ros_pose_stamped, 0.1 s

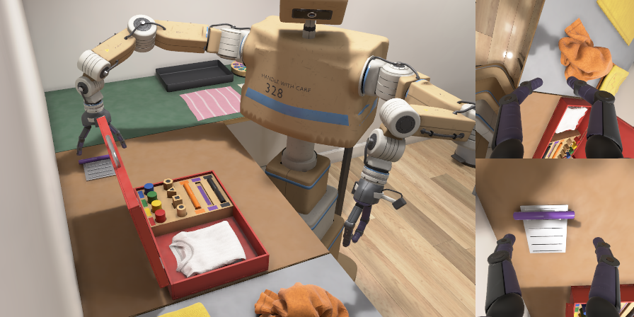R 422 -541 72, 0 1 -100, -78 62 1, 126, tips 0 -75 146, 0 74 147. L 452 350 147, 43 -4 -90, 89 -10 44, 40, tips 0 28 146, 0 -28 147. Base. Camera 1283 555 905, -70 -45 -55, -54 84 1
right_pose: {position: {x: 0.4224, y: -0.5413, z: 0.0723}, orientation: {x: -0.433, y: 0.901, z: 0.005, w: 0.001}}
right_gripper: {position: 0.1261}
right_thumb: {thumb_x: 0.0000, thumb_y: -0.0745, thumb_z: 0.1461}
right_index: {index_x: 0.0000, index_y: 0.0737, index_z: 0.1470}
left_pose: {position: {x: 0.4516, y: 0.3504, z: 0.1467}, orientation: {x: 0.725, y: 0.651, z: 0.154, w: 0.162}}
left_gripper: {position: 0.0397}
left_thumb: {thumb_x: 0.0000, thumb_y: 0.0284, thumb_z: 0.1460}
left_index: {index_x: 0.0000, index_y: -0.0278, index_z: 0.1466}
base: {forward: 0.0000, left: 0.0000, turn_left: 0.000}

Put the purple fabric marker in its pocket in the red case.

right_pose: {position: {x: 0.4217, y: -0.5685, z: 0.0573}, orientation: {x: -0.453, y: 0.891, z: 0.000, w: -0.001}}
right_gripper: {position: 0.1255}
right_thumb: {thumb_x: 0.0000, thumb_y: -0.0738, thumb_z: 0.1462}
right_index: {index_x: 0.0000, index_y: 0.0736, index_z: 0.1470}
left_gripper: {position: 0.0398}
left_thumb: {thumb_x: 0.0000, thumb_y: 0.0286, thumb_z: 0.1460}
left_index: {index_x: 0.0000, index_y: -0.0284, index_z: 0.1465}
